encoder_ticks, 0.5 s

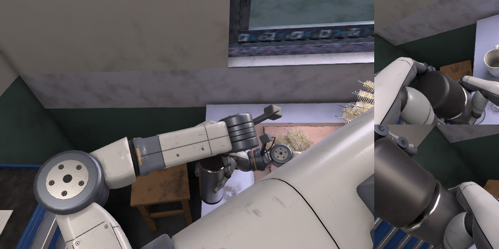R joints -25 41 0 120 104 -32 17, 352 -99 208, 4 98 -19, 99 -6 -11, 54, tips -3 5 123, 22 72 124, 4 75 125, -12 83 122, -27 92 108. L joints 109 -2 -92 110 70 -89 104, 343 -127 314, 0 -1 -100, -98 17 0, 96, tips 15 11 123, 20 -108 123, 4 -104 125, -12 -105 122, -28 -103 103. Torso joints 608. Camera 80 116 830, 56 -37 -74, -64 -76 -10
1761,2518,2042,3419,3233,1685,2239,54,-3,5,123,22,72,124,4,75,125,-12,83,122,-27,92,108,3285,2025,1000,3303,2849,1035,3232,96,15,11,123,20,-108,123,4,-104,125,-12,-105,122,-28,-103,103,608

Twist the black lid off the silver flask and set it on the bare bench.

1854,2551,2022,3349,3307,1539,2195,39,4,46,120,21,51,119,4,63,120,-11,77,121,-26,82,110,3208,2203,1029,3357,2872,1328,2657,96,15,11,124,22,-107,124,4,-104,125,-12,-105,122,-28,-103,103,608
